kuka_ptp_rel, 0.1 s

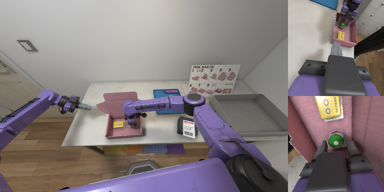R joints 74 14 79 89 -79 -90 20, 439 20 46, 0 0 -100, 100 -9 0, 61. L joints 74 62 90 71 -5 -97 -66, 524 291 182, -12 -83 -54, -99 8 11, 0. Torso joints 815. Base. Head -9 50. Camera 126 -12 726, 63 -10 -77, -16 -99 0

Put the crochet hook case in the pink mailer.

R: PTP_REL {A1 1.60, A2 2.64, A3 0.47, A4 3.43, A5 1.63, A6 -1.25, A7 0.93}
